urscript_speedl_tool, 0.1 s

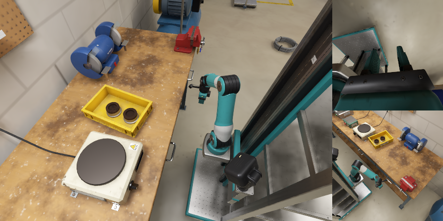R 261 1009 854, 1 100 0, 30 0 95, 44. Camera 1644, -1 80 60, 100 1 0

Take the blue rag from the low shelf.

speedl(in_tool([-0.001, 0.002, 0.081, 0.00, 0.00, 0.00]), a=5)
rq_move(136)
